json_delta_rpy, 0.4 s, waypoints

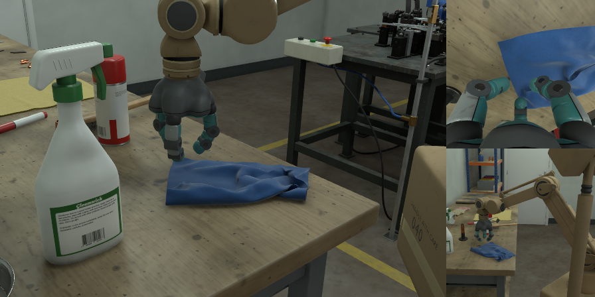R 655 136 965, 0 0 -100, -78 62 0, 36, tips 0 -30 119, 24 14 119, -24 14 120. Camera 529 867 1273, 7 -92 -39, -100 -9 2

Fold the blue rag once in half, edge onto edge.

{"arm": {"position": {"x": -15.2, "y": 59.7, "z": 0.5}, "rotation": {"roll": 0.3, "pitch": -0.1, "yaw": -16.6}, "grip": 0.35, "thumb": {"thumb_x": 0.0, "thumb_y": -2.1, "thumb_z": 0.1}, "index": {"index_x": 4.5, "index_y": 2.6, "index_z": 0.9}, "middle": {"middle_x": -4.6, "middle_y": 2.1, "middle_z": 0.0}}}
